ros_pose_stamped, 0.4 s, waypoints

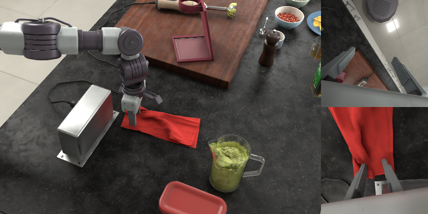R 584 -492 3, 0 0 -100, -56 -83 0, 39. L 445 -13 318, 0 0 -100, 0 100 0, 104. Camera 325 -1323 1025, 26 62 -74, 93 -36 2
right_pose: {position: {x: 0.5840, y: -0.4921, z: 0.0031}, orientation: {x: -0.956, y: 0.293, z: -0.001, w: 0.002}}
right_gripper: {position: 0.0392}
left_pose: {position: {x: 0.4454, y: -0.0133, z: 0.3177}, orientation: {x: 0.000, y: -1.000, z: -0.001, w: 0.000}}
left_gripper: {position: 0.1040}

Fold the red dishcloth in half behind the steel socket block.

right_pose: {position: {x: 0.5901, y: -0.4846, z: 0.0034}, orientation: {x: -0.956, y: 0.292, z: -0.001, w: 0.000}}
right_gripper: {position: 0.0582}
left_pose: {position: {x: 0.4460, y: -0.0136, z: 0.3173}, orientation: {x: 0.000, y: -1.000, z: 0.000, w: 0.000}}
